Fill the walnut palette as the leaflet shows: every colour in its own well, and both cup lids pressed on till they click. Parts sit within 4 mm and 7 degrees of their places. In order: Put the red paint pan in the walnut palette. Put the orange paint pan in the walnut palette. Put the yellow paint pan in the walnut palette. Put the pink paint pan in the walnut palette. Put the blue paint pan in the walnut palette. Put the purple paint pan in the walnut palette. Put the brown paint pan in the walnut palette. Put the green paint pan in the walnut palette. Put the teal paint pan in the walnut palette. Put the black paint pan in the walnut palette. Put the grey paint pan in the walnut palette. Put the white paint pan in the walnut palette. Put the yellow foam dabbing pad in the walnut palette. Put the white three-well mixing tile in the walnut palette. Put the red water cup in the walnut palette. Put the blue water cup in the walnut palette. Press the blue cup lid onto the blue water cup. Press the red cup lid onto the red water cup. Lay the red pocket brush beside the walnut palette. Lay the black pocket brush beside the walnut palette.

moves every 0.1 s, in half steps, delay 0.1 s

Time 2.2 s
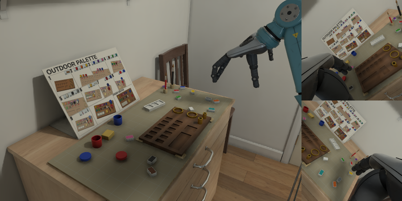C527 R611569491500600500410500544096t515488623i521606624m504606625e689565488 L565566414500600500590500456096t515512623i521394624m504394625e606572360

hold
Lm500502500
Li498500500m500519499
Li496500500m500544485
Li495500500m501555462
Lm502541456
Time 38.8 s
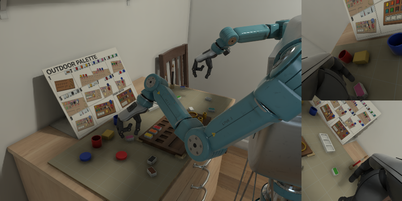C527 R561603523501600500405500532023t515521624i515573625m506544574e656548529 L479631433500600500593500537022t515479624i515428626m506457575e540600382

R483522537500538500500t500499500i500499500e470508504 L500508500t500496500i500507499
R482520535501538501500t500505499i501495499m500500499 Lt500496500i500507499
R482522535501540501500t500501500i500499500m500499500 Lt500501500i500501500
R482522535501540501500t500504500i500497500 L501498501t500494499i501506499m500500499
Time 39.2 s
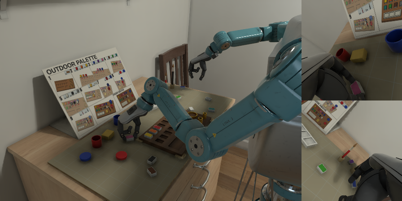C527 R557608531500600500418500558018t515524624i516569625m506544574e650550530 L479633433500600500593500537016t515476625i515434625m506457575e540601382

R483522534500540500500t501509498i501491498m500500497 L504488501t501486496i502513496m500500497
R484522535500538500500t500501500i500499500m500501500 L508478506500504500500t501481495i502518494
R483522537501538499500t499498501i499502501 L518474513500514500500m500500497
R482522535501538499500t499495501m500500502 L530474518503524500500i503518494m500500497
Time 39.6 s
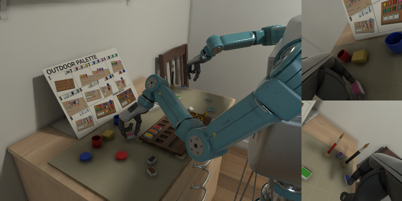C527 R553613539500600500438500579011t516529623i516565624m506544573e642554530 L480629434500600500594500534014t515474624i515435625m506456572e540601382

R482522535501540501500 L535480521504532499500t502482495m500500497
R483522534501540501500 L538484524506536497500i503517495m500500497
R483524534500538500500 L538488524504538496500
R482522535501538499500e450512490 L538490524503538497500m500500497
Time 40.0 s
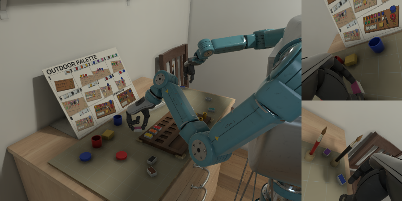C527 R550618546500600500464500593017t515525624i515569626m506544574e633559529 L488625439501600503599498511014t515474624i516435625m506456568e542603379

R482522535503538500500e449510489 L538492527506538497500
R482520535501538501500 L538494527504538496500m500500497e489502477
R483522537500536500500 L540496525504538496500e470496470
R483520534500530500500 L538494527504538496500m500499497e460490469
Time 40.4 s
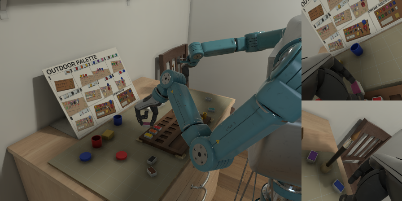C527 R546623554500600500491500600017t515525624i515569626m506544574e622562527 L496624445504600505598497483014t515474624i516435625m506456565e542604375

R489512520501516501500 L538496527504538496500e458484472
R497504506503506500500 L538496527503538494500e456480476
L540498525503534494500e463480483
R500500500500500500500 L538502524503530494500e482490493
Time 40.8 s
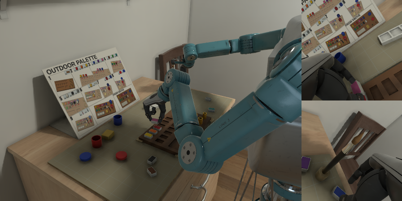C527 R544625558500600500502500600017t515525624i515569626m506544574e615563524 L505623450509599505590495456014t515474624i516435625m506455563e534601370

L527516518501518496500e500500497
L517526511
L507520504
L501508501
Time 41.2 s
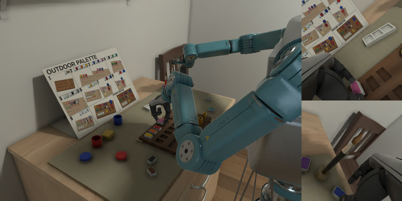C527 R544625558500600500502500600017t515525624i515569626m506544574e615563524 L510626454511599505584493447014t515474624i516435625m506455563e533600369

hold
hold
L500506500
L500512500500498500500
L497512497
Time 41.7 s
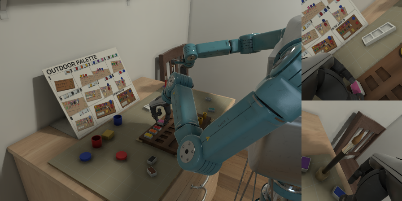C527 R544625558500600500502500600017t515525624i515569626m506544574e616563524 L510627454511599505584493447014t515474624i516435625m506455563e533601369

L496506499500498503500
L500506500496498513500
L507508504490500521500
L506506503492500517500
